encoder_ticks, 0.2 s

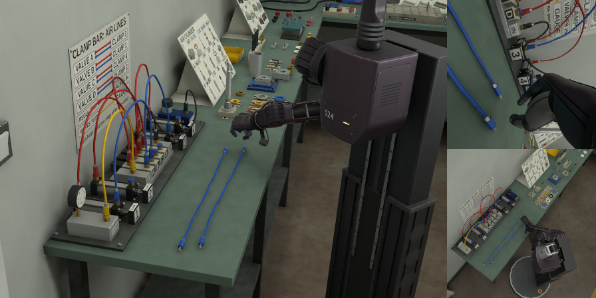R joints -57 6 41 131 -20 -57 34, 65 -491 66, -32 -51 -80, 67 -72 19, 10, tips 12 23 104, 13 55 106, 5 37 62, -8 34 55, -18 32 50. Torso joints 770. Base. Camera 1131 990 924, -50 -74 -45, -84 55 3
1396,2112,2509,3535,1820,1401,2430,10,12,23,104,13,55,106,5,37,62,-8,34,55,-18,32,50,770,0,0,2048

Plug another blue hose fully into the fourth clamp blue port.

1402,2162,2462,3493,1791,1327,2359,10,12,23,105,12,55,106,6,37,62,-8,34,54,-18,33,50,771,0,0,2048
